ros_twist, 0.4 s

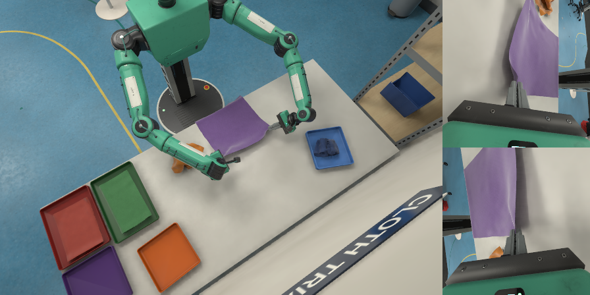R 685 -110 842, -42 37 -83, 89 0 -45, 2. L 687 204 842, -38 -57 -73, -89 0 46, 2. Base. Camera 1021 -304 2015, -31 18 -94, 53 85 -1

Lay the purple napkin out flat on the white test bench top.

right_twist: {linear: {x: 0.057, y: 0.001, z: -0.043}, angular: {x: 0.00, y: 0.00, z: 0.00}}
right_gripper: {position: 0.000}
left_twist: {linear: {x: 0.063, y: 0.002, z: -0.041}, angular: {x: 0.00, y: 0.00, z: 0.00}}
left_gripper: {position: 0.000}
cmd_vel: {linear: {x: 0.000, y: 0.000}, angular: {z: 0.000}}
